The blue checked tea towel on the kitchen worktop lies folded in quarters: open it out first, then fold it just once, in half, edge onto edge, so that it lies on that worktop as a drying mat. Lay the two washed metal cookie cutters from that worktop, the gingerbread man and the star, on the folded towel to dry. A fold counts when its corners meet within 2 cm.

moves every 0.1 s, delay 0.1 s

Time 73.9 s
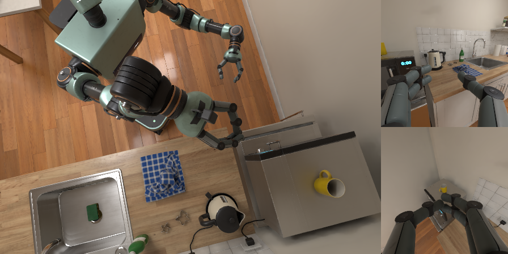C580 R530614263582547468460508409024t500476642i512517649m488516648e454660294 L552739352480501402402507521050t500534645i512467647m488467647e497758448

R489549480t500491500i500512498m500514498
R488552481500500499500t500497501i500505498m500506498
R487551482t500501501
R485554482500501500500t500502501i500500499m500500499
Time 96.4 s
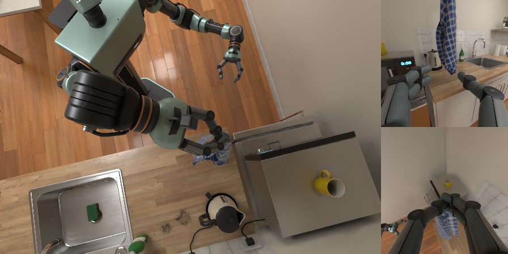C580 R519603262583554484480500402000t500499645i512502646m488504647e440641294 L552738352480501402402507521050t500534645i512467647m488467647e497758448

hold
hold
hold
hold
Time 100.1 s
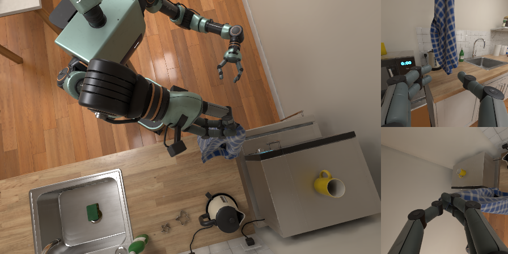C580 R525601268586548485449583476000t500500644i512502646m488504647e443643296 L552738352480501402402507521050t500534645i512467647m488467647e497758448

R499499502510506497500
R499499502508505498500
R499499501506504498500
R498499501504502499500
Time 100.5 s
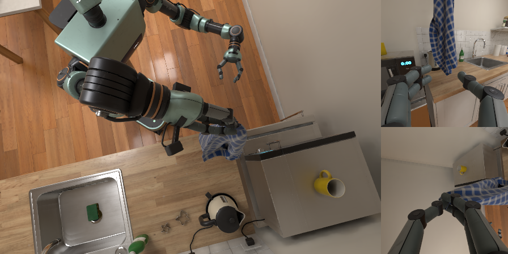C580 R525601268587547484451587493000t500500644i512502646m488504647e444644296 L552738353480501402402507521050t500534645i512467647m488467647e497758448

hold
hold
hold
hold
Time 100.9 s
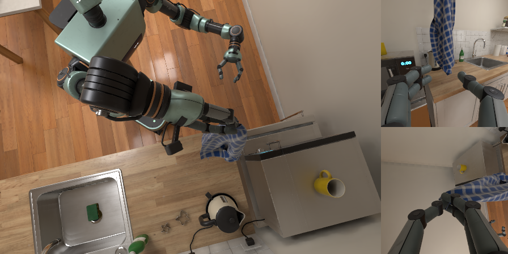C580 R525601269587547484452588497000t500500644i512502646m488504647e444644296 L552738353480501402402507521050t500534645i512467647m488467647e497758448

hold
hold
R498500499
hold
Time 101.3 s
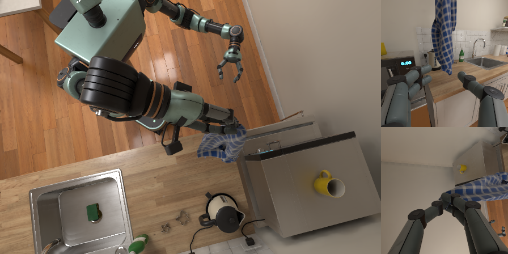C580 R526601268587547484452587497000t500500644i512502646m488504647e444644296 L552738353480501402402507521050t500534645i512467647m488467647e497758448

R498499500
hold
R498499501
hold
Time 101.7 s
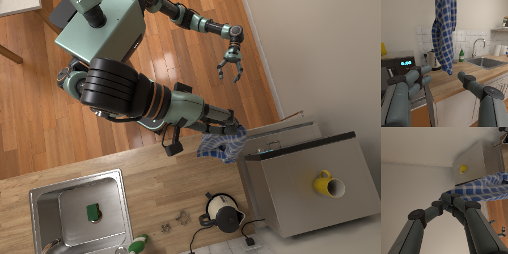C580 R526601268587547484452587497000t500500644i512502646m488504647e444644296 L552738352480501402402507521050t500534645i512467647m488467647e497758448

hold
hold
hold
hold
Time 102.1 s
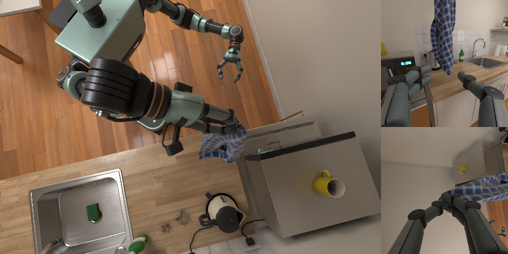C580 R526601268587547484452587497000t500500644i512502646m488504647e444644296 L552738353480501402402507521050t500534645i512467647m488467647e497758448

hold
hold
hold
hold
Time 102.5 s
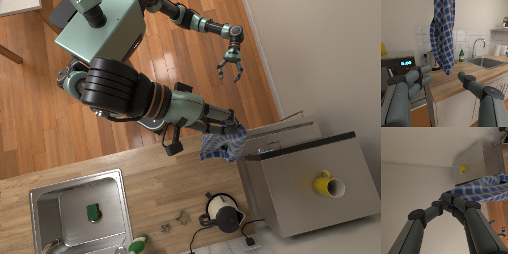C580 R526601268587547484452587497000t500500644i512502646m488504647e444644296 L552738353480501402402507521050t500534645i512467647m488467647e497758448

hold
hold
hold
hold
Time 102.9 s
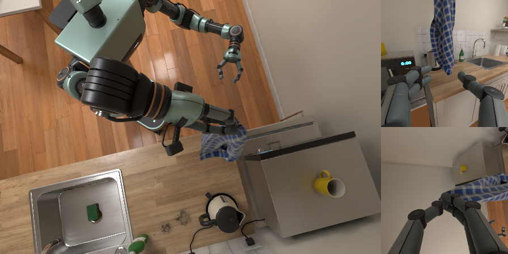C580 R526601268587547484452587497000t500500644i512502646m488504647e444644296 L552738353480501402402507521050t500534645i512467647m488467647e497758448

hold
hold
hold
hold
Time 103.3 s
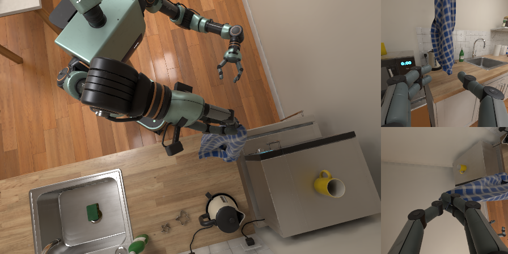C580 R526601268587547484452587497000t500500644i512502646m488504647e444644296 L552738353480501402402507521050t500534645i512467647m488467647e497758448

hold
hold
hold
hold
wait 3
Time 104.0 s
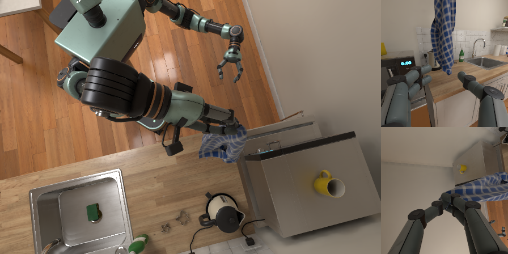C580 R526601268587547484452587497000t500500644i512502646m488504647e444644296 L552738353480501402402507521050t500534645i512467647m488467647e497758448

hold
hold
hold
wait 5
R499500500493497499500
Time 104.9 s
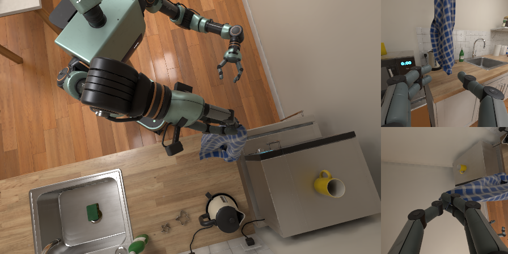C580 R526601268587547484452587497000t500500644i512502646m488504647e444644296 L552738353480501402402507521050t500534645i512467647m488467647e497758448

R500500500486493498500
R500500500483491498500
R498500500483491498500
R497499501482491498500 L498498500
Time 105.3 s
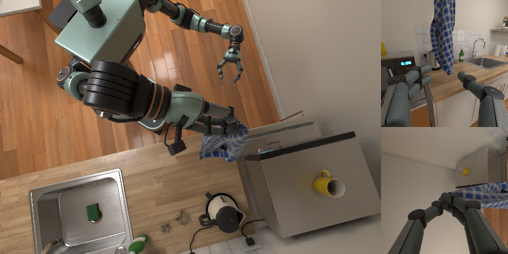C580 R526601268589543484454586479000t500500644i512502646m488504647e446648294 L552738353480501402402507521050t500534645i512467647m488467647e497758448

R496498502482492497500
R495498502483492497500t500530477
R495499502483491498500
R495498501482491497500
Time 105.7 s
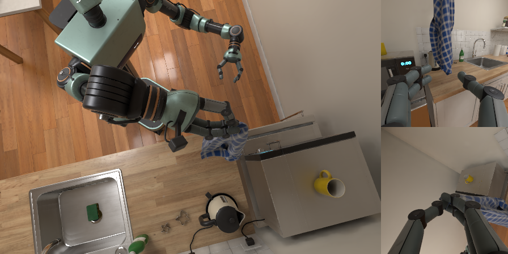C580 R526601269592536485461579452000t500500644i512501646m488504647e449654291 L552738352480501402402507521050t500534645i512467647m488467647e497758448

R495498501482492497500
R495499501482492497500
R495498502482491497500
R495498502483491496500
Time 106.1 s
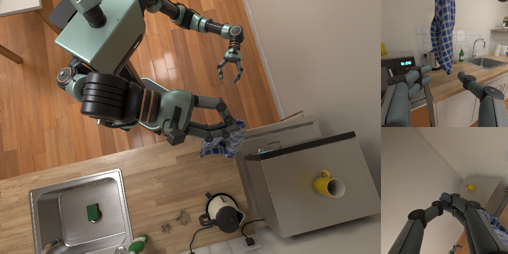C580 R525600269595529488472565429000t500500644i512502646m488504647e451659289 L552738352480501402402507521050t500534645i512467647m488467647e497758448

R494497503483491496500
R494498502482491496500
R494497502483492495500
R494497502483492494500 L498498501
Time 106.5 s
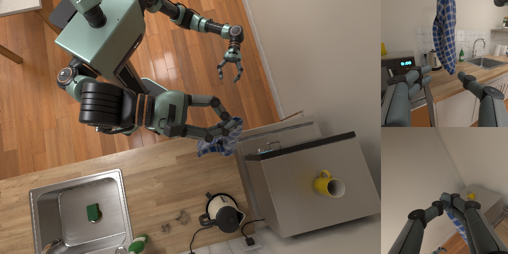C580 R523599270598521494485546413000t500501644i512502646m488504646e451664286 L552738352480501402402507521050t500534645i512467647m488467647e497758448

R494497503482491494500
R494497502482491494500
R494497502483492494500
R494498502483492494500
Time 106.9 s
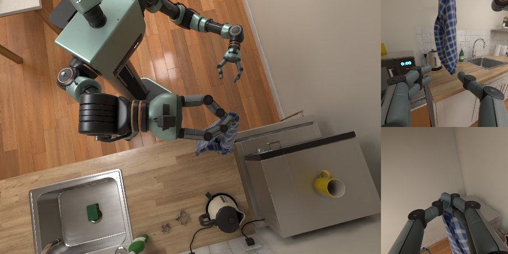C580 R522598271599512502499523403000t500501644i512502646m488504646e450668282 L552738353480501402402507521050t500534645i512467647m488467647e497757448

R494497502483492493500
R494497503484492493500 L498501497500501500500
R494497503484492492500 L497504493500503500500
R495498501484492492500 L497506491500503500500
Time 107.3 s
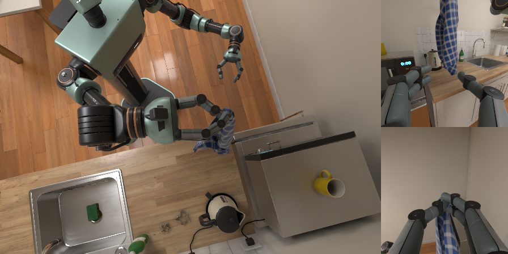C580 R520597273599505511511498401000t500501644i512502646m488503646e449672279 L552738352479501402403507521050t500534645i512467647m488467647e497758447

R497498499484492492500 L498506490500503501500
R495498501485492491500 L498506490500503501500
R494497502485492491500 L497506490500503501500
R494497503485492490500 L496507490500503500500
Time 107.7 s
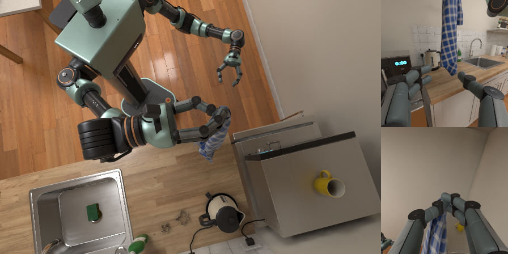C580 R518597273597496522521474406000t500501643i512502646m488504646e447675275 L551741348474501403404506526050t500534645i512467647m488467647e497759441

R494497503485492490500 L496506490500504500500
R495497503485492489500 L497507490500504501500
R496497503485492489500 L497507489500504501500
R496497503486492488500 L497508489500504501500
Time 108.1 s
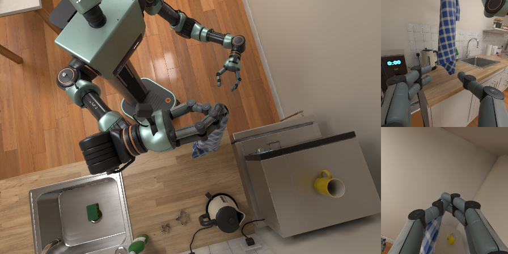C580 R517596274593489535525451417000t500502643i512502646m488505647e445677273 L550744344469500405405505531050t500534645i512467647m488467647e498759435

R495497503486493488500 L496507489500504501500
R495498502486493488500t500528479 L496507489501503501500
R495497502486493487500 L496506489501503500500
R496497502487493487500 L496506490500504500500
